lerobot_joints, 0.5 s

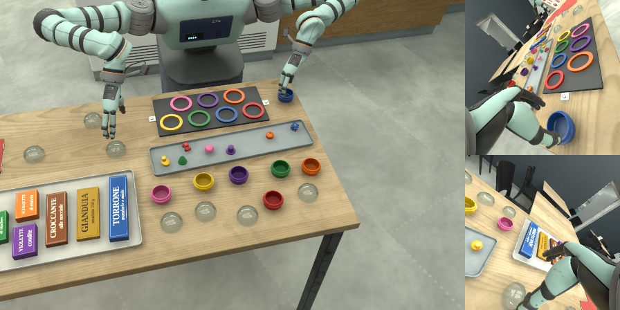R joints 113 92 -71 110 -137 101 -142, 599 -340 932, 0 0 -100, 91 -42 0, 81, tips 13 -10 103, 18 89 104, 3 90 105. L joints 104 105 -71 138 110 -57 36, 464 212 861, 0 0 -100, -74 67 0, 56, tips 13 -8 105, 18 -75 106, 4 -79 105. Torso joints 76. Base. Camera 1516 -266 1822, -63 18 -76, 24 97 3
{"right_j1.pos": 112.6, "right_j2.pos": 92.4, "right_j3.pos": -71.4, "right_j4.pos": 109.7, "right_j5.pos": -137.0, "right_j6.pos": 101.4, "right_j7.pos": -142.3, "right_grip.pos": 100, "right_thumb_x.pos": 12.6, "right_thumb_y.pos": -10.3, "right_thumb_z.pos": 103.3, "right_index_x.pos": 17.8, "right_index_y.pos": 89.0, "right_index_z.pos": 104.3, "right_middle_x.pos": 3.4, "right_middle_y.pos": 89.5, "right_middle_z.pos": 105.3, "left_j1.pos": 104.0, "left_j2.pos": 104.8, "left_j3.pos": -71.2, "left_j4.pos": 138.4, "left_j5.pos": 109.7, "left_j6.pos": -57.1, "left_j7.pos": 36.2, "left_grip.pos": 69, "left_thumb_x.pos": 12.9, "left_thumb_y.pos": -8.3, "left_thumb_z.pos": 105.5, "left_index_x.pos": 17.7, "left_index_y.pos": -75.1, "left_index_z.pos": 106.3, "left_middle_x.pos": 3.6, "left_middle_y.pos": -78.5, "left_middle_z.pos": 105.3, "t1.pos": 76.0, "forward.pos": 0.0, "left.pos": 0.0, "turn_left.pos": 0.0}

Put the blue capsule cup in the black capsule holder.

{"right_j1.pos": 112.6, "right_j2.pos": 92.4, "right_j3.pos": -71.4, "right_j4.pos": 109.7, "right_j5.pos": -137.0, "right_j6.pos": 101.4, "right_j7.pos": -142.3, "right_grip.pos": 100, "right_thumb_x.pos": 12.6, "right_thumb_y.pos": -10.2, "right_thumb_z.pos": 103.3, "right_index_x.pos": 17.8, "right_index_y.pos": 89.0, "right_index_z.pos": 104.3, "right_middle_x.pos": 3.4, "right_middle_y.pos": 89.4, "right_middle_z.pos": 105.3, "left_j1.pos": 103.4, "left_j2.pos": 104.6, "left_j3.pos": -71.5, "left_j4.pos": 138.7, "left_j5.pos": 108.4, "left_j6.pos": -56.5, "left_j7.pos": 36.5, "left_grip.pos": 89, "left_thumb_x.pos": 13.0, "left_thumb_y.pos": 2.7, "left_thumb_z.pos": 104.5, "left_index_x.pos": 17.7, "left_index_y.pos": -81.5, "left_index_z.pos": 105.3, "left_middle_x.pos": 3.6, "left_middle_y.pos": -81.5, "left_middle_z.pos": 105.4, "t1.pos": 76.0, "forward.pos": -0.1, "left.pos": 0.0, "turn_left.pos": 0.0}
